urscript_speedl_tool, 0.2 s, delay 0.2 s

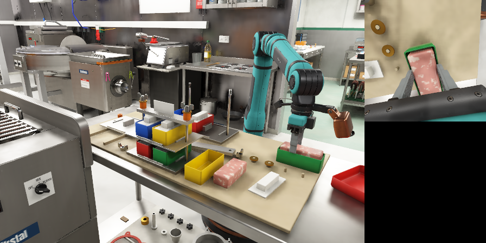R 395 391 827, 1 100 0, 61 -1 79, 52. Base. Camera 465, 0 34 94, 100 -1 0

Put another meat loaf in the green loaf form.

speedl(in_tool([-0.004, -0.002, 0.003, 0.00, 0.01, 0.00]), a=5)
rq_move(101)
set_base([0.000, 0.000, 0.00])
